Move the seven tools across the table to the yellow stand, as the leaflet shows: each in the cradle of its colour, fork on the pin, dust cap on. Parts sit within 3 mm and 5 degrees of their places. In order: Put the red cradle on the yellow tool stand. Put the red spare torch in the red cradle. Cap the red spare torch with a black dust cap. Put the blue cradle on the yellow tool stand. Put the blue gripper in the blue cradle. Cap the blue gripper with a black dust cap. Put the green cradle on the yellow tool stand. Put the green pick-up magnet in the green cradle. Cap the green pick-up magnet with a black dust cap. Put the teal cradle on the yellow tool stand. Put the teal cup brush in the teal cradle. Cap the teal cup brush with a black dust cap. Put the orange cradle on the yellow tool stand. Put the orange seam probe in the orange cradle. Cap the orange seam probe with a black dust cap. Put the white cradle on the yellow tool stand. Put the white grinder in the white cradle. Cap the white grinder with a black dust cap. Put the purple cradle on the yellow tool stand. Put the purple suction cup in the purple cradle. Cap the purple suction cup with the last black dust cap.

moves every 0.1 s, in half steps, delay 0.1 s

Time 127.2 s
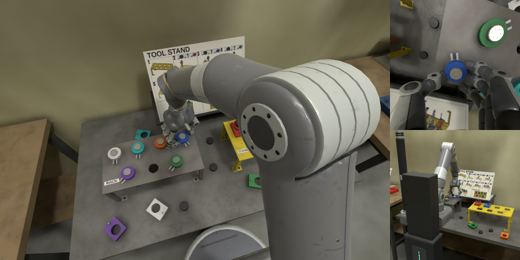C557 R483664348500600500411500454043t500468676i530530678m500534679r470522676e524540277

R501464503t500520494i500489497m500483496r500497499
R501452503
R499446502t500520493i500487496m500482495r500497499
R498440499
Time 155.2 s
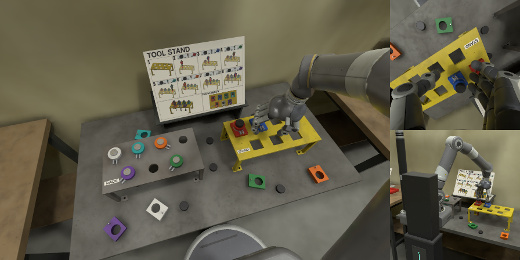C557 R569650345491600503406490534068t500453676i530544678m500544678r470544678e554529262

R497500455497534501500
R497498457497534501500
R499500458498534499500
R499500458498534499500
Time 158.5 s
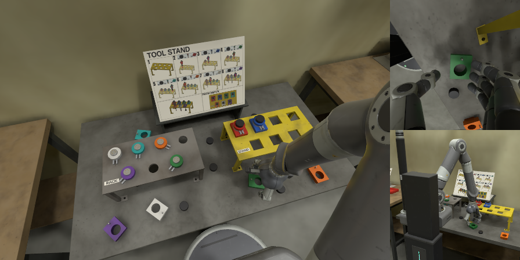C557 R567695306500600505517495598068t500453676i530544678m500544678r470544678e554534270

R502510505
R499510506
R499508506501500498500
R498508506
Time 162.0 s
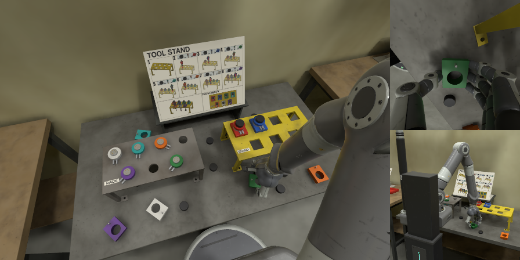C557 R567703310501600505518495598053t500461676i530537678m500537678r470537678e556539278

R506428470
R504418480
R501414492
R500412500
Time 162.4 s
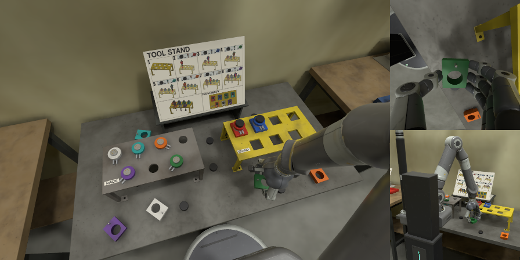C557 R568685304501600506518494598053t500461676i530537678m500537678r470537678e552529262

R503416503
R503428512498494499500
R503440523498486499500
R505454528497478501500
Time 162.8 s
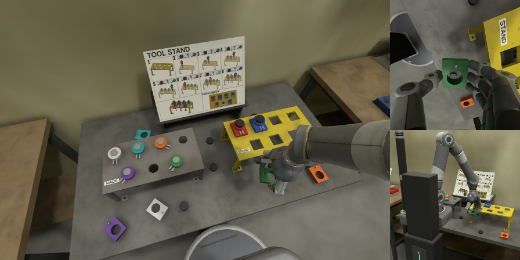C557 R569668306501600506514494599053t500461676i530537678m500537678r470537678e548522244

R507464529497470501500
R508472527500468500500
R505474528500468500500
R505472528500468500500
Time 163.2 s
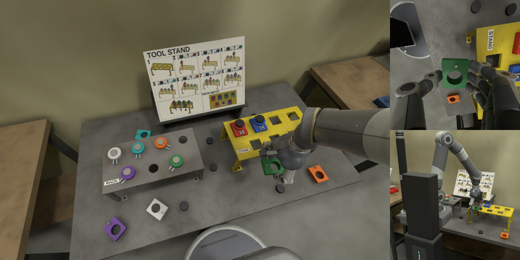C557 R570660312499600505492495600053t500461676i530537678m500537678r470537678e548521242

R504470530500468500500
R506472531500470500500
R508474532500470500500
R511478535500468500500
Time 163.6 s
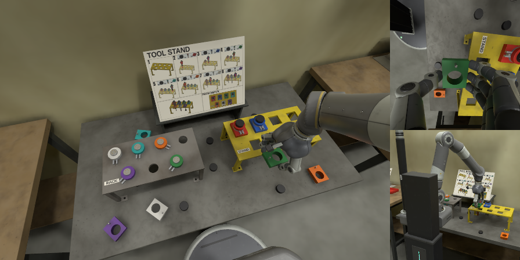C557 R571654319498600505468495594053t500461676i530537678m500537678r470537678e548521243

R512482538500468500500
R514488539500468500500
R515494537500468500500
R515498537500470500500
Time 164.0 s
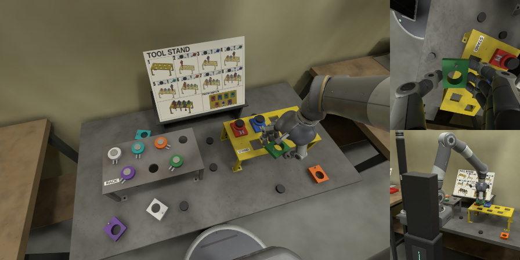C557 R574650327497600504445495583053t500461676i530537678m500537678r470537678e550523248

R516500538500470500500
R516500538502468501500
R516500538502468501500
R518500538500470500500
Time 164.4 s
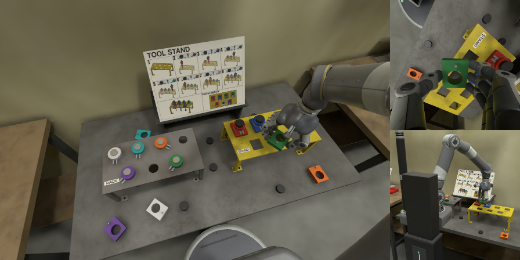C557 R578650335496600503426495567053t500461676i530537678m500537678r470537678e552526255

R518500538500470500500
R518498538502468501500
R515498537502468501500
R515498537500470500500
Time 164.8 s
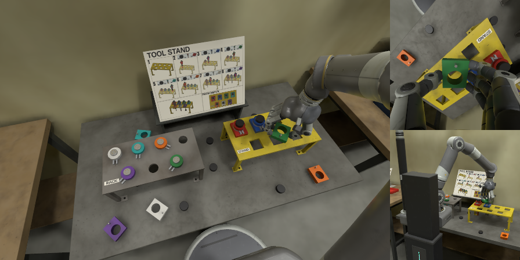C557 R582650344495600502412494547053t500461676i530537678m500537678r470537678e556529262

R515500537500470500500
R516500538503468499500
R518498538503468499500
R516498538500468500500
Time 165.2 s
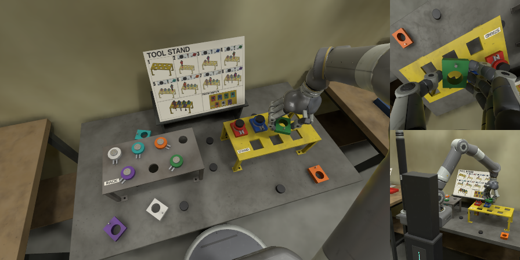C557 R586650353494600501403494524053t500461676i530537678m500537678r470537678e560533269

R516500538500468500500
R516500538502470501500
R515500537502470501500
R516502538500468500500
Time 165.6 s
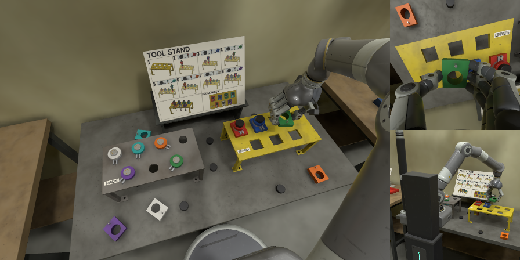C557 R589650361494600500400494499053t500461676i530537678m500537678r470537678e564539275

R514508539500470500500
R512526538503476499500
R510542533503482499500
R504554521
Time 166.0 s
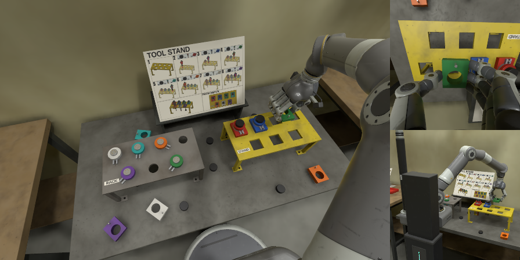C557 R592654369494600499403494478053t500461676i530537678m500537678r470537678e568546282

R499558513500498500500
R497548507
R499532506
R499516502
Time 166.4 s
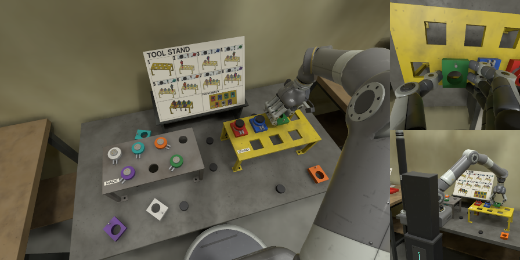C557 R592665372494600498403494475053t500461676i530537678m500537678r470537678e570552288

hold
hold
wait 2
R499502502
hold
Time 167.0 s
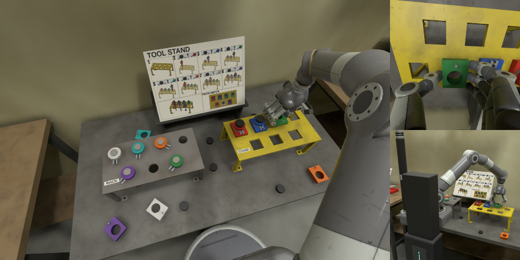C557 R592667373494600498403494476053t500461676i530537678m500537678r470537678e571553289

R499504502
R501504503
R502504501
R500504500
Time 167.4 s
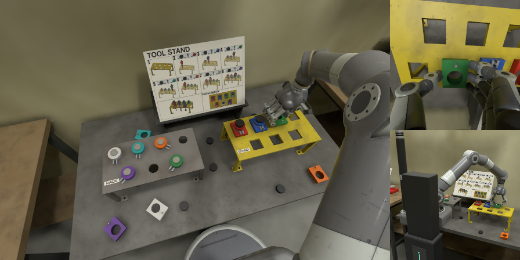C557 R592668373494600498403494476053t500461676i530537678m500537678r470537678e571554290

R500502500502500501500
hold
hold
R500498500
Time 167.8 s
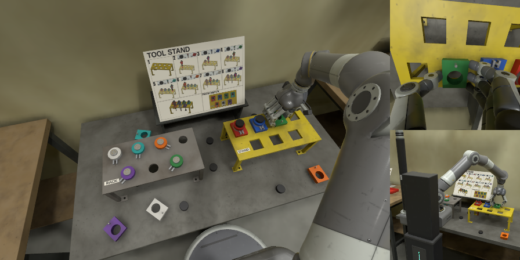C557 R592668373494600499403494476053t500461676i530537678m500537678r470537678e571554289

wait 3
R500500500
R498502499
R499502497
R501502498
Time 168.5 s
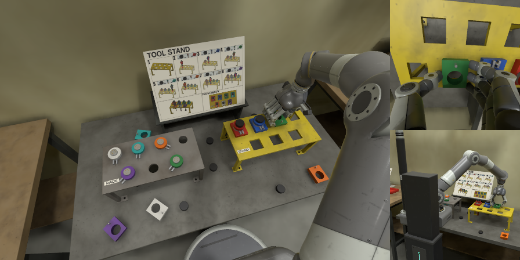C557 R592669373494600499403494475053t500461676i530537678m500537678r470537678e571554289

R500502500
R500504500
R500504500
R500504500
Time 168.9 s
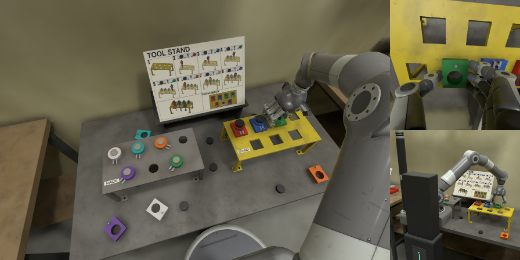C557 R592669373494600499403494475053t500461676i530537678m500537678r470537678e571554290

R500504500
R500504500
hold
R499502502
R499504502
R500500500
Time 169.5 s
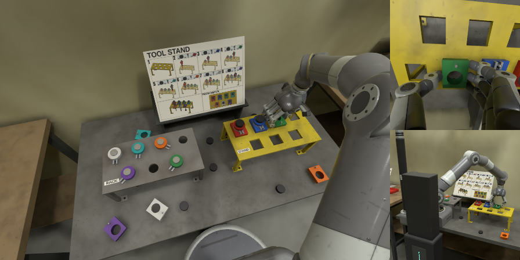C557 R592670373494600499403494476053t500461676i530537678m500537678r470537678e571555290

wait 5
Rt500512497i500493499m500494499r500494499
Rt500504500i500498500m500498500r500498500
R499498502t500499500i500501500m500501500r500501500
Rt500498500i500502500m500502500r500502500
Rt500497500i500503500m500503500r500503500
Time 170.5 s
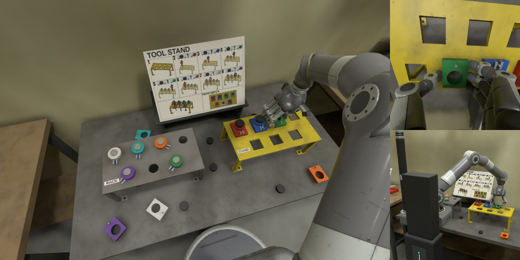C557 R592670373494600499403494476055t500460676i530538678m500538678r470538678e571555290

Rt500496500i500504500m500504500r500504500
hold
Ri500503500
Rm500502500
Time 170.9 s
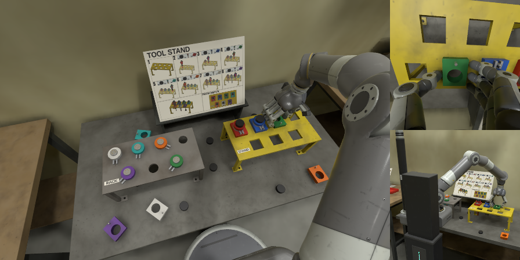C557 R592670374494600499403494475061t500457676i530541678m500541678r470542678e571555290

Rm500502500
hold
Rm500503500
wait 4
R501494498
R501488498
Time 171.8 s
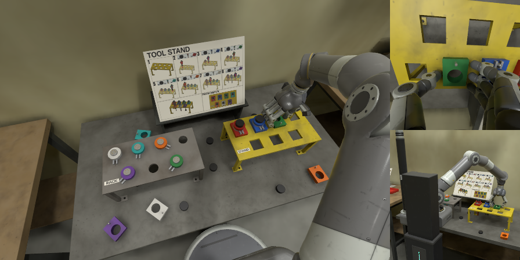C557 R592670373494600499403494476064t500456676i530543678m500542678r470542678e571555290

R500480500m500501500
R500472500m500499500
R500462500
R497454501
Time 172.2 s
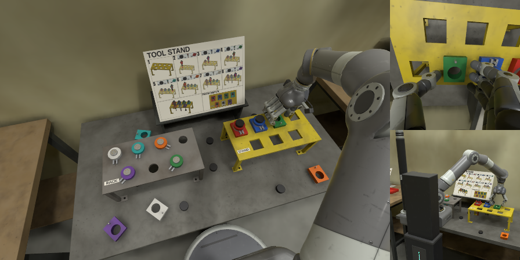C557 R592665373494600499403494475065t500456676i530543678m500544678r470542678e571553289

R494450498
R488454493498502499500
R469464482498514499500
R448476475500524500500
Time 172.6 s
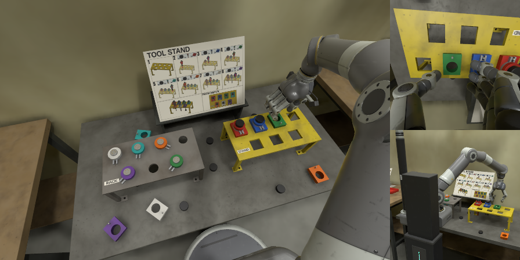C557 R590654372494600499403494478064t500456676i530543678m500543678r470542678e569549285

R435488470498528499500
R431494468498530499500
R429498467498530499500
R430498465498530499500
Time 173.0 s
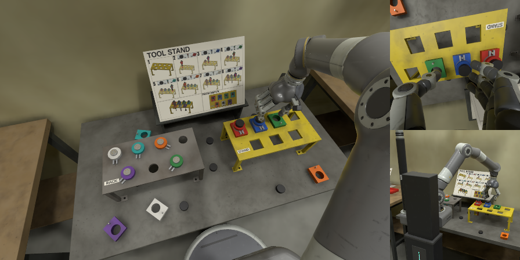C557 R576652365495600500400495500064t500456676i530543678m500543678r470542678e561541279

R429498467497530501500
R430500470497530501500
R431500468498530499500
R431500468498528499500
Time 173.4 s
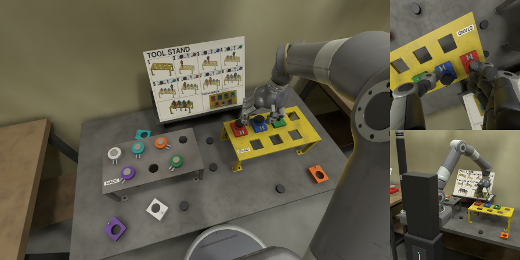C557 R560652358495600500403495524064t500456676i530543678m500543678r470542678e553535273

R430500465498528499500
R432500466498530499500
R433500464500530500500
R433502464500530500500
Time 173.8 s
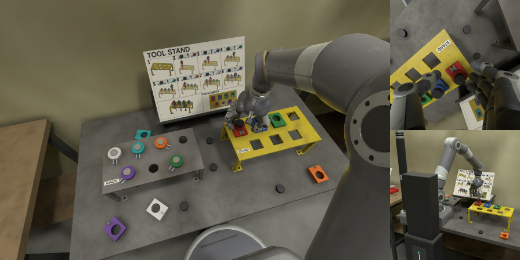C557 R546652351496600501410496543064t500456676i530543678m500543678r470542678e545531267

R432502466497530501500
R430500465497530501500
R430500465498530499500
R432500466498530499500
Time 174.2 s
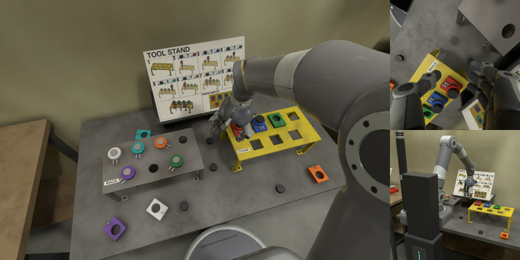C557 R531652343496600501423496563064t500456676i530543678m500543678r470542678e540528261

R432502466498530499500
R432500466498528499500
R432498466498528499500
R433498469498530499500
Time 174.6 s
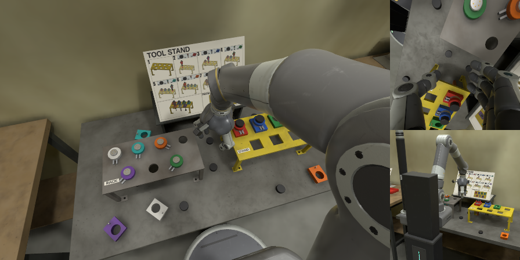C557 R513652335498600501442498581064t500456676i530543678m500543678r470542678e534526257

R434498467498530499500
R434498465498530499500
R433498464498530499500
R432502466500526500500
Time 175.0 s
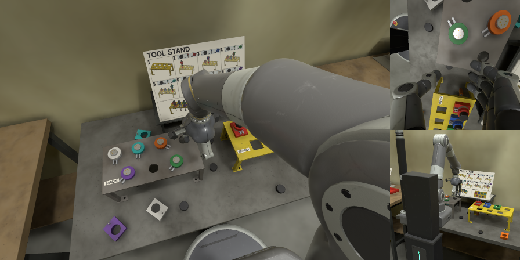C557 R500652328499600500460499592064t500456676i530543678m500543678r470542678e530526253

R431510473500516500500
R433518478
R449522487500500500500
R467520490
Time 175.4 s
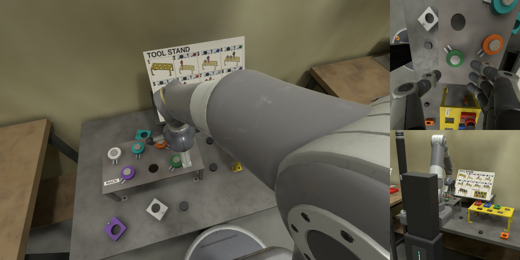C557 R483655321500600500472500596064t500456676i530543678m500543678r470542678e524527253

R485510496
hold
hold
hold
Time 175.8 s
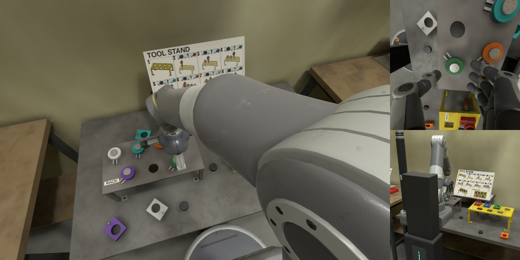C557 R480657321500600500472500596064t500456676i530543678m500543678r470542678e522528254

hold
R501506498
R503512499
R503518499
R503522499
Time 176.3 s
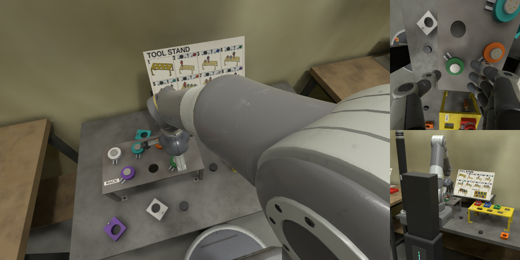C557 R480658321500600500472500596064t500456676i530543678m500543678r470542678e522528255

R502522496
R501522498
R501520498
R500518500
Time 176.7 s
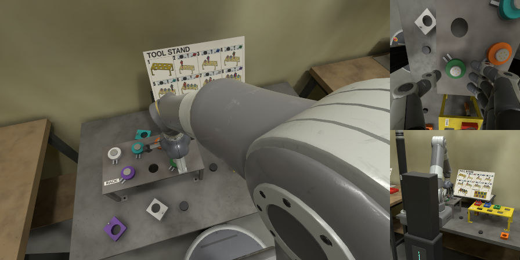C557 R481662320500600500472500596064t500456676i530543678m500543678r470542678e520529257

R500514500
R500510500
hold
hold
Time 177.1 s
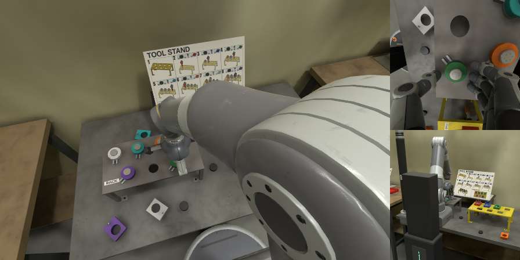C557 R481666320500600500472500596064t500456676i530543678m500543678r470542678e519530259

hold
Rt500508500i500492500m500492500r500492500
Rt500512500i500488500m500488500r500488500
Rt500512500i500488500m500488500r500488500
Rt500512500i500488500m500488500r500488500
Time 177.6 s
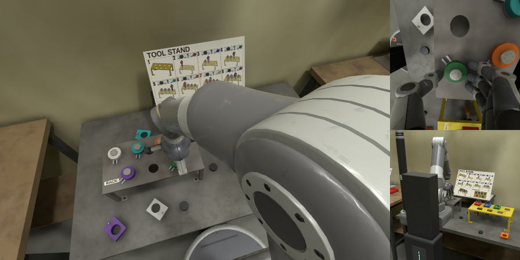C557 R481666320500600500472500596050t500462676i530535678m500535678r470535678e519530259

Ri500488500m500501500r500489500
Rt500506498i500498499m500496499r500499499
Rt500513495i500496497m500492497r500499498
Rt500516494i500495497m500489497r500499498
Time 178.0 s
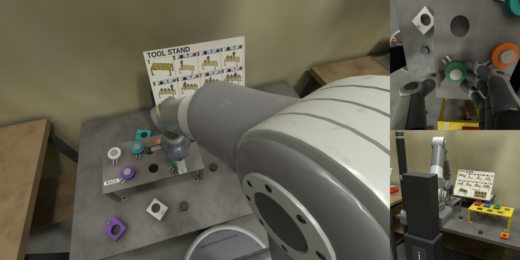C557 R481666320500600500472500596045t500466676i530529679m500534679r470526678e519530258

Rt500512496i500495498m500491498r500499499
Rt500513496i500494498m500489497r500499499
Rt500514496i500492498m500488497r500498500
Rt500516495i500491498m500487497r500497500
Rr500498500
R500496500t500517495m500486497r500498500
